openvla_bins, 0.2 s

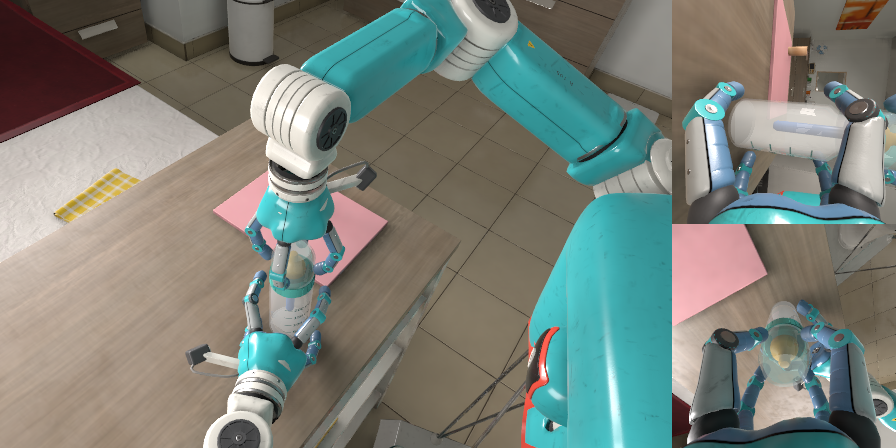R -53 44 577, -10 67 73, -27 69 -67, 52, tips 0 -31 123, 33 0 122, 0 34 123, -32 0 123. L -65 118 644, 16 -55 82, -57 -73 -38, 109, tips 0 61 123, 61 0 123, 0 -61 123, -60 0 123. Base. Camera 611, 12 -67 -73

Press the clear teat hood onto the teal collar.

128 128 128 128 128 128 116 128 125 128 130 128 128 128 130 128 127 128 128 127 131 123 128 128 128 220 128 128 128 128 128 128 128 128 128 128 128 128 128 128 128
